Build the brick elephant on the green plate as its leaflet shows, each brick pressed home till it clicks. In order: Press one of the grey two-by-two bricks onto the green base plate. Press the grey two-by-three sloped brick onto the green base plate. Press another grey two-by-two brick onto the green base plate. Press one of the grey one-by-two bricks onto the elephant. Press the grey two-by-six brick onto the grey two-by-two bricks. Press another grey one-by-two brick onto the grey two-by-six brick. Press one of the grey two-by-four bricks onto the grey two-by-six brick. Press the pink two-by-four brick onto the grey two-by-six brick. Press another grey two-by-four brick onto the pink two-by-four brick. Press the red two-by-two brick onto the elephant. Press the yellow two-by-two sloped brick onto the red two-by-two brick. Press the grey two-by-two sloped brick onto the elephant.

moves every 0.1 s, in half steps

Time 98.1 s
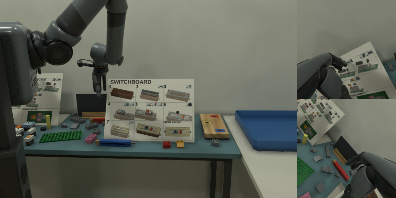C516 R442577554500600500476500597096t517487622i529606624m506607625r482607621e475465475 L353561598500600500525500403096t517513622i529394623m506393625r482393621e287501521

hold
B495500504
B482500514
B467499527
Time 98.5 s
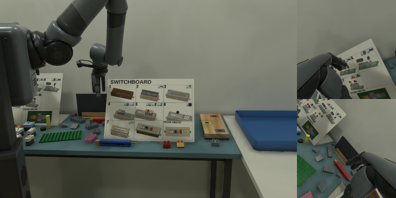C516 R441577552500600499473501596096t517487622i529606623m506607625r482607621e475465473 L351562594500600499527499404096t517513622i529394623m506393625r482393621e287501516

L499492488 B456499536
R499494488 B452498538
B455498535
B465499527
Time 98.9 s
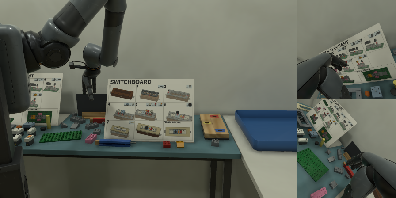C516 R434576537500600500462500593096t517487622i529606623m506607625r482607621e477465466 L340560568500600501538501407096t517513622i529394623m506393625r482393621e285501487

B481500512
R500504509 L501506511
hold
L498504505
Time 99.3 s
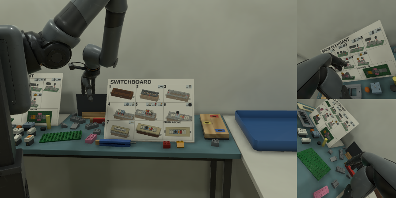C516 R434577537500600499462500592096t517487622i529606623m506607625r482607621e478465463 L340561567500600500539500408096t517513622i529394623m506393625r482393621e286501481

hold
hold
hold
hold
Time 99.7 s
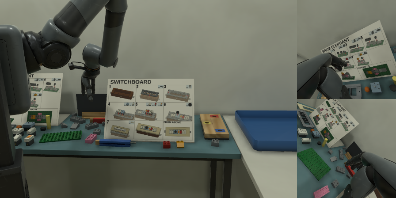C516 R434577536500600500462500592096t517487622i529606623m506607625r482607621e478465463 L340561566500600500539500408096t517513622i529394623m506393625r482393621e286501481

hold
hold
hold
hold
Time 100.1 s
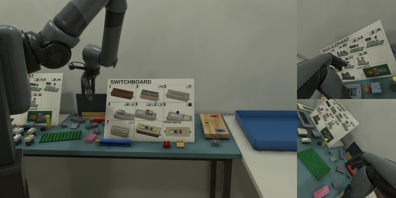C516 R434577536500600500461500592096t517487622i529606623m506607625r482607621e478465463 L340561567500600500539500408096t517513622i529394623m506393625r482393621e286501481

Rr501490501
Rr504458495
Rr505437468
Rr503449449
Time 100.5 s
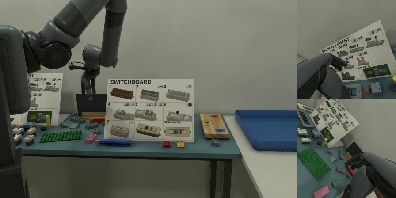C516 R434577537500600500461500592096t517487622i529606623m506607625r487550603e478465463 L340561567500600500539500408096t517513622i529394623m506393625r482393621e286501481

Rr501478455
Rr500497477
Rr500500492
Rr500500497
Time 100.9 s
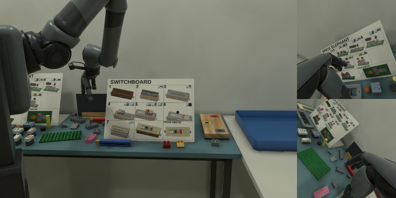C516 R434577536500600500461500592096t517487622i529606623m506607625r487540568e478465463 L340561567500600500539500408096t517513622i529394623m506393625r482393621e286501481

R498500501
R492502502500498500500
R483504506503492501500
R471506513505488502500
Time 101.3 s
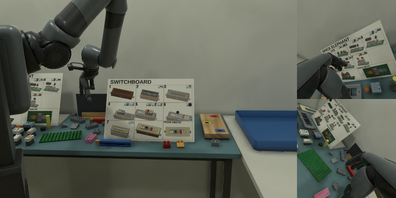C516 R432577538499600501458499591096t517487622i529606623m506607625r487540567e479466465 L340561566500600500539500408096t517513622i529394623m506393625r482393621e286501481

R457508518508486503500
R447510520509484504500e519528542
R437510521512482505500e526540545
R429508523513480504500e525548552
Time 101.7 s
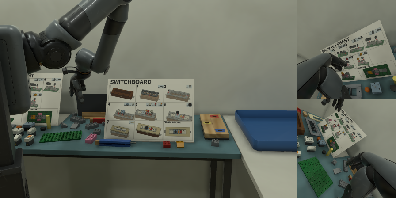C516 R419579542496600508447491584096t517487622i529606623m506607625r487540567e482472474 L340561567500600500539500408096t517513622i529394623m506393625r482393621e286501481

R424506523516482505500e527556556
R422504527517484507500e527568556
R422502527518488509500
R429498528516494510500
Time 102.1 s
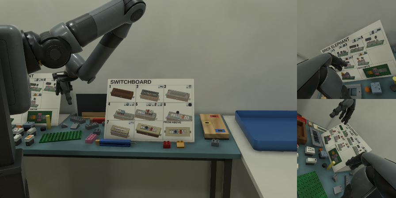C516 R402580549489598519439478576096t517487622i529606623m506607625r487540567e488486486 L340561567500600500539500408096t517513622i529394623m506393625r482393621e286501481

R439494529515498508500
R451492532513504504500e523606527
R467494533511508503500e519608515
R489496531505512502500e519608497
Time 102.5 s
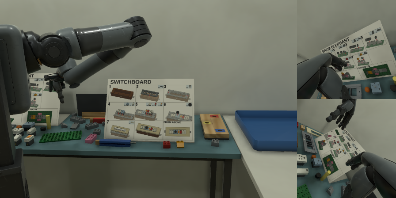C516 R393579555486595527442470576096t517487622i529606623m506607625r487540567e493508492 L340561567500600500539500408096t517513622i529394623m506393625r482393621e286501481

R506500529499516498500e511612487
R524508526495518496500e510612472
R538512521493516495500e504602464
R549518513487516493500e500592457
